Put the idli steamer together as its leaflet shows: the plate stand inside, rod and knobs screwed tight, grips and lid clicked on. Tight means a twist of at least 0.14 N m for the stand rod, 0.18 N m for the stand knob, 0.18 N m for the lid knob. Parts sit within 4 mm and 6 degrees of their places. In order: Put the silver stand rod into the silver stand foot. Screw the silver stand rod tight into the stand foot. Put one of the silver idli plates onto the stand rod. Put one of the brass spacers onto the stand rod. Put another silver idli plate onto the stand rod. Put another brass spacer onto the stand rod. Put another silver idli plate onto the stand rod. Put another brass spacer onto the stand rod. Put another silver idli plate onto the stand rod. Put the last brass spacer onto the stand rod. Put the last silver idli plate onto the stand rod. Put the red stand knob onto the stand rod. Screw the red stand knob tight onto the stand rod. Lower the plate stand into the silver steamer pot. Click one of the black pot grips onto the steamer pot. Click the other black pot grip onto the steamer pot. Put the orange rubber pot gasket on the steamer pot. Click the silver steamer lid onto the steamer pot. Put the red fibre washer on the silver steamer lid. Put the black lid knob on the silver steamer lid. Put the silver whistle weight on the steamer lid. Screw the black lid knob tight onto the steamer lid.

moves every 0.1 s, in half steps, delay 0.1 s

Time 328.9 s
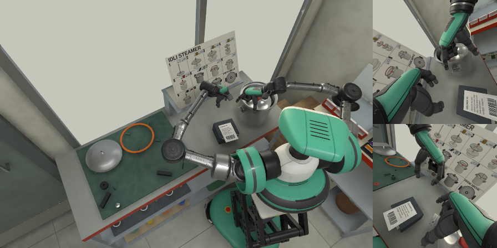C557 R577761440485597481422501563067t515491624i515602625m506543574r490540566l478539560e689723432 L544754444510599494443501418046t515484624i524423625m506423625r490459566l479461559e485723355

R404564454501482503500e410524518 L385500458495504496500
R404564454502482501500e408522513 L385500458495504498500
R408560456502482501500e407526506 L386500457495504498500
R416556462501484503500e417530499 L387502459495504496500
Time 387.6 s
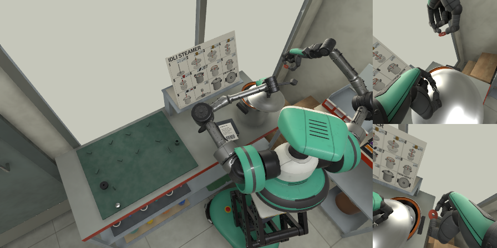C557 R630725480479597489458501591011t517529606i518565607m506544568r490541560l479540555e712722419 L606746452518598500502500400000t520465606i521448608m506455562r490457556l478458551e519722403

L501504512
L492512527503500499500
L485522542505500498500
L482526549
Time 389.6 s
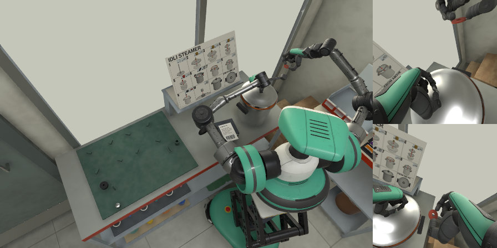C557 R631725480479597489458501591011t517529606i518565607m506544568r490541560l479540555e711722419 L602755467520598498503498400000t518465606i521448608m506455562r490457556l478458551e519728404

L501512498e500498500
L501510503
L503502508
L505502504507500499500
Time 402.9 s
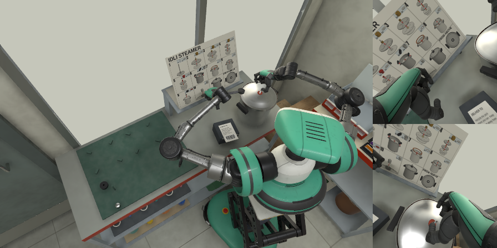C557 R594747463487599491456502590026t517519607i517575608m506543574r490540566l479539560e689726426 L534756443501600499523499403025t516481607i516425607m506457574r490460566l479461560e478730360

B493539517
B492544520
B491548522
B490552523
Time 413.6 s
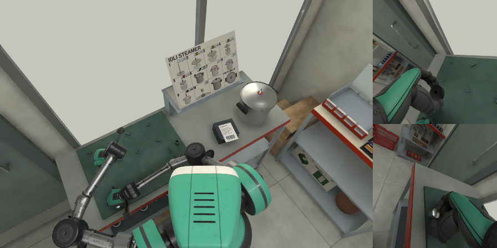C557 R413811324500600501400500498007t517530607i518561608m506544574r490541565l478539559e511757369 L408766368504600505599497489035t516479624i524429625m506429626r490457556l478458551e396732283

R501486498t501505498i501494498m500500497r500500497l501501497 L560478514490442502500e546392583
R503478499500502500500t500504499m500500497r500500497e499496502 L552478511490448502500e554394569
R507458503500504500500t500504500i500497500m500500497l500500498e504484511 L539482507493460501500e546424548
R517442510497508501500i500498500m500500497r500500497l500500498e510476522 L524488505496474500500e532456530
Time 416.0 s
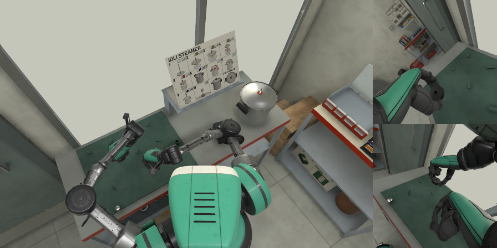C557 R456760352485597482420499560000t517538606i519554607m507543566r491540559l479540554e548744394 L422761371500600498593500538035t515480624i524429626m507428625r490458557l478458551e410707304

R431552449511470496500t500485501i498518500m499500507r500500507l500499505
R421574442511466496500t500489502m499501506r499501504l500500504e433514474
R419578441512464497500t500495500r499501503l500500502e433512469
R422578440512464497500i500501500r500500501l500500501
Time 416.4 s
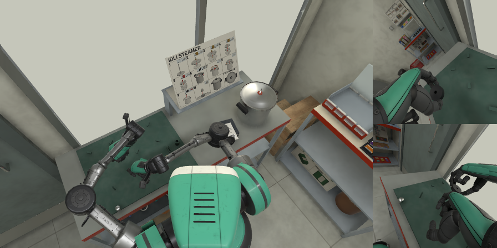C557 R442771342492599486409498542020t517523607i517572607m506543574r490540565l479539559e537746390 L421761371500600498593500538035t515480624i524429626m507428625r490458557l478458551e410707304

R423578438512464497500 Lt501493499i499504499
R422576440512464497500
R421576442512466499500e432502451
R425574444512468499500e436498449
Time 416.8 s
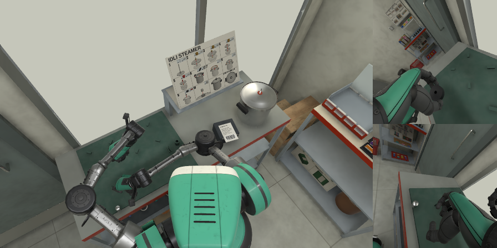C557 R424789328499600495401500513021t517522606i517572607m506544575r490540566l479539559e518749379 L422761370500600498593500538035t515480624i524429625m507428625r490458557l478458551e410707304

R433570450512470499500e443506446
R456558467506480501500e464514457
R481544485504490502500
R495524496
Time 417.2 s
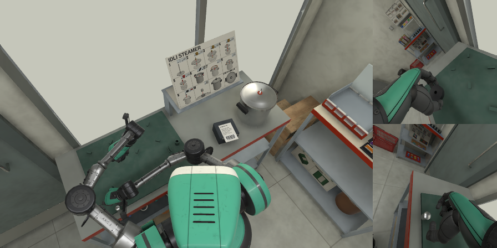C557 R414800321501600501400501498021t517522606i517572607m506544575r490540566l479539559e510750371 L421761370500600498593500538035t515480624i524429625m507428625r490458557l478458551e410707304

hold
R500502500
Lt502492499
hold
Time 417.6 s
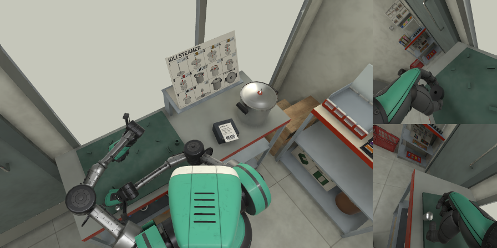C557 R414803321500600501400500497021t517522606i517572607m506544575r490540566l479539559e509751370 L422761370500600498593500538035t515480624i524429625m507429625r490458557l478458551e410707304

hold
R501516498
R502534496499500502500e505530494
R502540496e509542489
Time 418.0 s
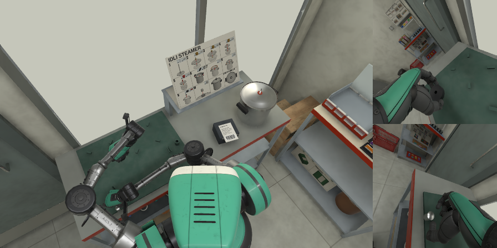C557 R414805320500600501400500497021t517522606i517572607m506544575r490540566l479539559e509752369 L422761370500600498593500538036t516480624i524429625m507429625r490458557l478458551e410707304

R502534501e509534491
R502520501
hold
hold
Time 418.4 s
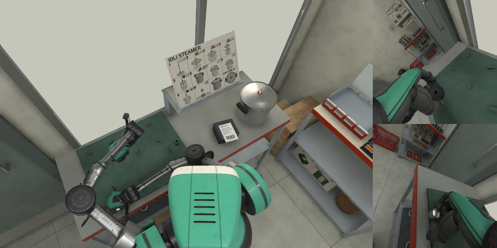C557 R414811320499600501400499498021t517522606i517572607m506544575r490540566l479539559e511758368 L422761370500600498593500538036t516480624i524429625m507429625r490458557l478458551e410707304

hold
Rt500505500i500495500
hold
Ri500495500
Ri500495500
Rt500501500
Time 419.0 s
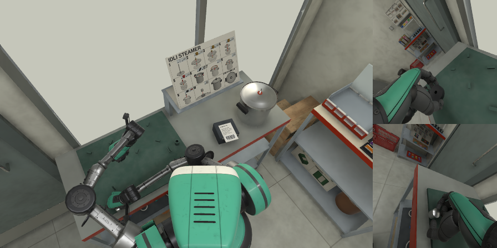C557 R414811320499600501400499498014t517527606i517567608m506544574r490540566l479539559e511758368 L422761370500600498593500538036t516480624i524429625m507429625r490458557l478458551e410707304

Rt501502500i501495500
Rt501503500i501495500 Lt500492499i500504499
Rt500504500i500495500
Rt500504500i500499500
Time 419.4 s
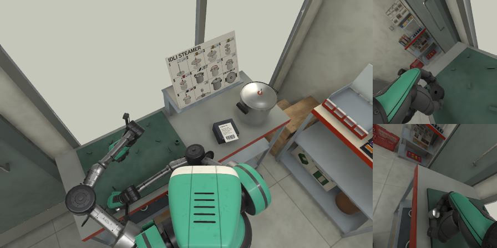C557 R414811320499600501400499498009t518529606i518562608m506544574r490540566l479539559e511758368 L422761370500600498593500538036t516480624i524429625m507429625r490458557l478458551e410707304

Rt500501499i500498499m500500499
R500496500t501502498i501496497m500500497r500500498l500501498
R500492500t500503498i501494497r500500497l501500497
R500486500t500504498m500500497r500500497l501500497
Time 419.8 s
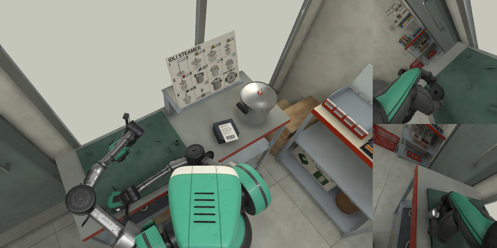C557 R414810320499600501400499498006t518531606i518560607m506544572r490540565l479539558e511758368 L422761370500600498593500538035t515480624i524429625m507429625r490458557l478458551e410707304

R500478500t500503499i500497499m500500497r500500497l501501498
R507460503500502500500t500504500i500497500m500500497r500500497l500500498
R517442510497508501500t500502502i500498502m500500504r500500504l500499503
R541432530492518503500t500503502i500498503l500499504
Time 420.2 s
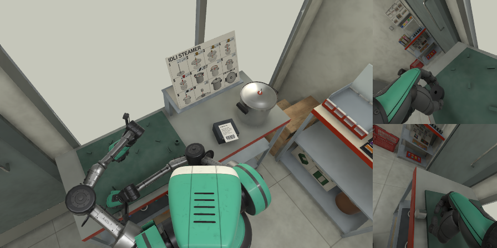C557 R415804321499600500400499499000t518535605i519555606m506544569r490540561l479540555e512756370 L421761370500600498593500538035t515480624i524429625m507429625r490458557l478458551e410707304

R564428547489528504500t500503501i500497501
R578428555488534503500t500504500i501496500e563486560
R580430556488536501500t500504500i500497500m500500501
R580430556488534501500t500504500i500498500
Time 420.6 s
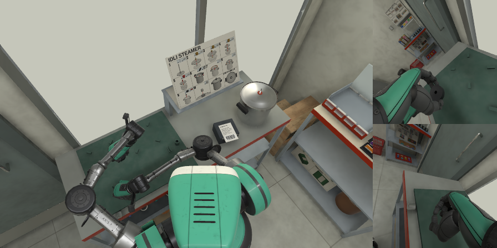C557 R426791329495600494401496517000t518538606i519553608m506543574r490540566l479539559e521754379 L422761371500600498593500538035t515480624i524430625m507429625r490458557l478458551e410707304

R578430555487534500500t500504500
R580430556487536500500t500502498i501496498r500500499
R580430556488536501500t500504497i501494497m500500497r500500497l500500498
R575434552488532501500t501506496i502492495e564480529
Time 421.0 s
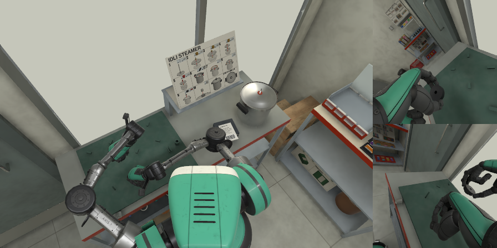C557 R442776341490599487409497542000t517541607i519552609m506543574r490540566l479539560e536752388 L422761370500600498593500538035t515480624i524430625m507429625r490458557l478458551e410707304

R569440547488530501500m500500497r500500497l501500497
R551456537491522500500i500494496m500500497r500500497l501501497
R533472524496514500500m500500497r500500497
R517486512498508499500m500500497r500500497l500500498
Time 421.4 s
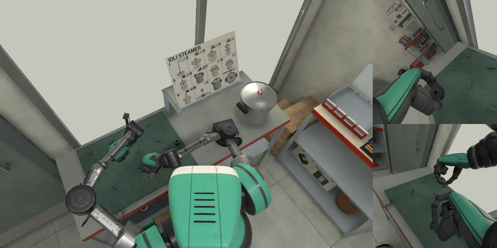C557 R457763351484597481421499561000t517541606i522550608m506543570r491540562l479540556e549749393 L422761371500600498593500538035t515480624i524430625m507429625r490458557l478458551e410707304

Rm500500497r500500497l500500498
R500498500m500500497l500500498
Rm500500497r499501498l500501498
R499496497500498500500 Lm499503500
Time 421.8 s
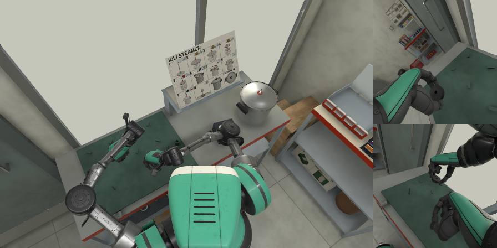C557 R459762352484597481422499563000t517540606i520551608m506543566r491540559l479540553e550748394 L422761370500600498593500538035t515480624i524430625m507429625r490458557l478458551e410707304

R489486491501492498500t501500499i500500498m500500501r500500501l500500501
R477482478503486499500t500490501i498512500m500500506r500500504l501498503
R457512460507472499500t499485500i497520500m500500506l500499505
R438552443512458499500t499485501i497518500m500500506r500500507
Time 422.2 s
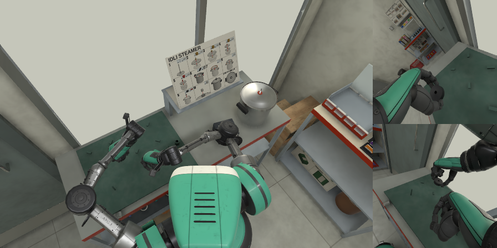C557 R456760350486597481419499559000t517538606i519554607m506543567r490540559l479540554e546747393 L422761371500600498593500538035t515480624i524429625m506428626r490458557l478458551e410707304

R428574436514452498500t500489502m500500505r500500505l500500503
R427578434514452498500t500495500r500500502e442516473
R427578434513452500500i500501500r500500501l500500502e442512469
R428578432512450499500
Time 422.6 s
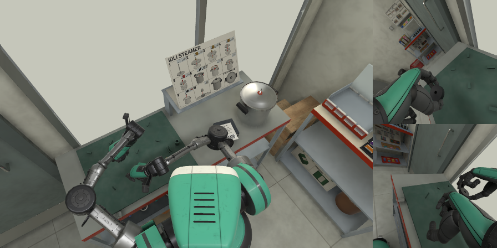C557 R440775336494599488403498525020t516522607i517572607m506543574r490540565l479539558e531751387 L422761371500600498593500538035t515480624i524429625m506428626r490458557l478458551e410707304

R430578433512450499500
R429576434513452500500e436510453
R432574438513454501500e436498453
R440570444511460501500e443500452
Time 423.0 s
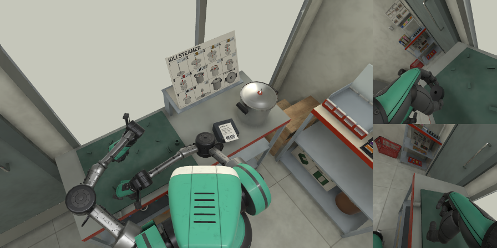C557 R425791322500600497401499489020t516522606i517572607m506543574r490540566l478539560e517752377 L422761370500600498593500538035t515480624i524429625m506428626r490458557l478458551e410707304

R459558464506474501500
R481542483502486501500
R495524496
R501508498
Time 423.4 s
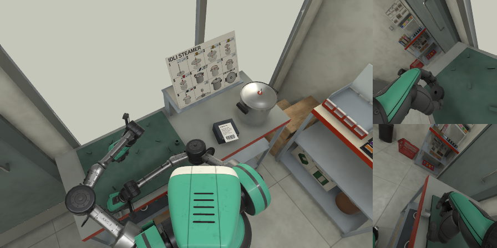C557 R418801316501600501404501472020t516522606i517572607m506543574r490540566l478539560e512754371 L421761370500600498593500538035t515480624i524429625m506428626r490458557l478458551e410707304

hold
hold
hold
R500500500 B499502500
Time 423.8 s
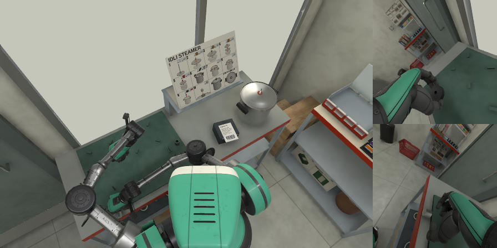C557 R418802315500600501404500472020t516522606i517572607m506543574r490540566l478539560e512754371 L422761370500600498593500538035t515480624i524429625m506428626r490458557l478458551e410707304

B495509500
B489517500
B483525500
B479532500
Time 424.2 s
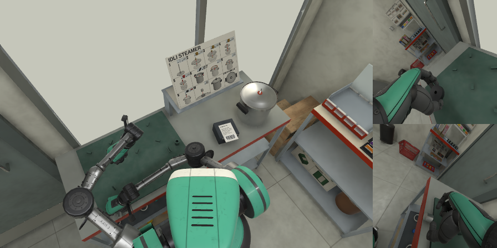C557 R415803309500600500404500472020t516522606i517572607m506543574r490540566l478539560e509754364 L418761364500600498593501538035t515480624i524429625m506428626r490458557l478458551e406707297

B477537500
B476538500
B476536500
B479533500
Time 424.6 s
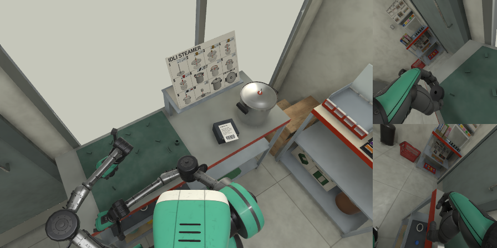C557 R407803294500600501404500472020t516522606i517572607m506543574r490540566l478539560e502754352 L411761349500600498593500538035t515480624i524429625m506428626r490458557l478458551e400707285

B483527500
B487520500
B493511500
hold
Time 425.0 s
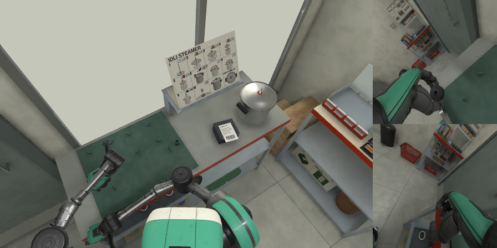C557 R401803282500600501404501472020t516522606i517572607m506543574r490540566l478539560e496754338 L405761337500600499593500538035t515480624i524429625m506428626r490458557l478458551e393707271

hold
hold
hold
Li499504499m501504499
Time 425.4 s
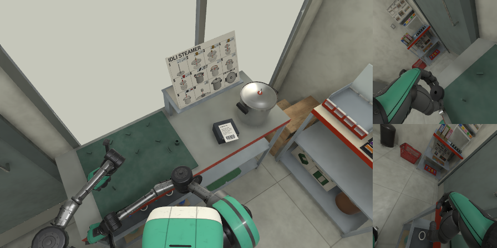C557 R402803283500600501404500472020t516522606i517572607m506543574r490540566l478539560e496754338 L405761338500600498593500538035t515480624i524429625m506428626r490458557l478458551e393707271

hold
hold
R503500503502500501500
R509500513513498506500
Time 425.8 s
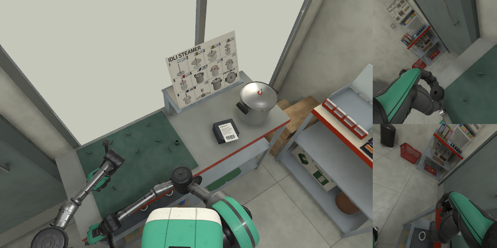C557 R402803283500600501404500472020t516522606i517572607m506543574r490540566l478539560e496754338 L405761338500600498593500538035t515480624i524429625m507429626r490458557l478458551e393707271

R518500528526496510500
R529502546540494514500e523494526
R537506559552492517500e535518525
R540508567559490520500e540526523
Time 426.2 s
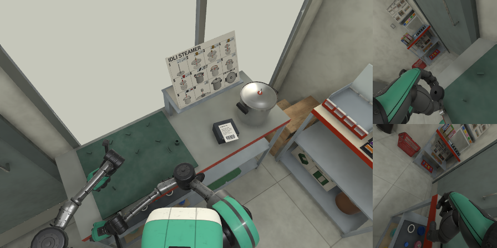C557 R407803293489595528405499467020t516522606i517572607m506543574r490540566l478539560e501754343 L405761337500600498593500538035t515480624i524429625m507429626r490458557l478458551e393707271

R541508569561492521500
R540508567559492520500
R534508560553492518500
R526506545540494514500
